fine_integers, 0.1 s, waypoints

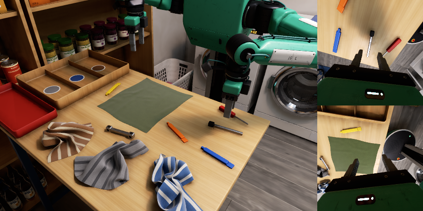R 541 -101 190, -1 0 -100, -93 -36 1, 73. L 575 352 89, 0 0 -100, -97 -24 0, 46. Base. Camera 1194 588 551, -61 -54 -58, -66 75 -1
54094,-10130,19037,25863,-17776,-104,7272,57489,35249,8910,24709,-19362,-69,4600,0,0,0

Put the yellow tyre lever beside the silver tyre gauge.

56429,-11125,17827,23490,-20880,4,6672,57560,35283,5272,24679,-19410,-41,4600,0,0,0
